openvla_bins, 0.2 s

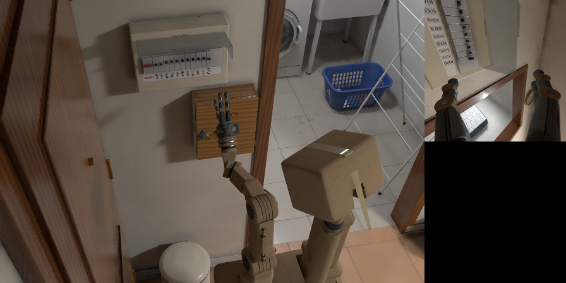R 24 -134 1473, -17 -98 4, 17 -7 -98, 106, tips 0 -64 122, 10 63 123, -10 63 123. Camera 2377, 0 -71 -70

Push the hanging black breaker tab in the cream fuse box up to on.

done
